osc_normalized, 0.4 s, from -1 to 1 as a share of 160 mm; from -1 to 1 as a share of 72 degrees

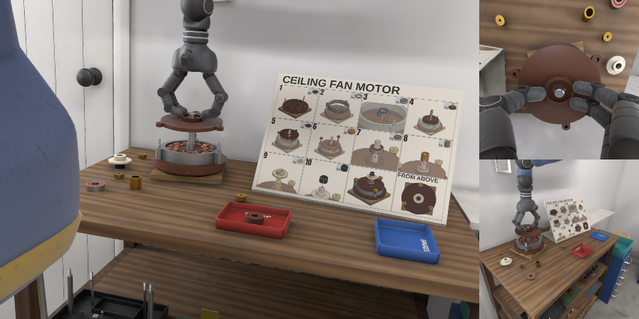R 856 -6 146, 0 0 -100, -3 100 0, 42, tips 0 -34 159, 15 32 161, -15 30 161. Base. Camera -189 -428 350, 93 26 -26, 29 -96 7

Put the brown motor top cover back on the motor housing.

[0.000, -0.004, -0.059, 0.000, 0.000, 0.000, 0.64, 0.000, 0.000, 0.000, 0.000, 0.000, 0.000, 0.000, 0.000, 0.000, 0.000, 0.000, 0.000]
